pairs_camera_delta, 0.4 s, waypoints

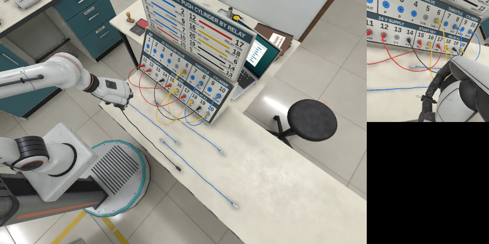R -301 -91 769, -25 40 88, 92 -17 34, 0, tips 25 52 154, 26 79 156, 9 64 89, -14 61 79, -31 59 72. Base. Camera 892, -5 -35 -93

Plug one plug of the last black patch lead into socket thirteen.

position x=-107 y=-115 z=+3 rotation rx=-2.7 ry=+4.8 rz=+10.9 thumb thumb_x=+2 thumb_y=+14 thumb_z=-7 index index_x=+3 index_y=-13 index_z=-7 middle middle_x=+0 middle_y=+0 middle_z=+0 ring ring_x=+0 ring_y=+0 ring_z=+0 little little_x=+1 little_y=+0 little_z=+0 | base forward=+0 left=+0 turn_left=+0.0
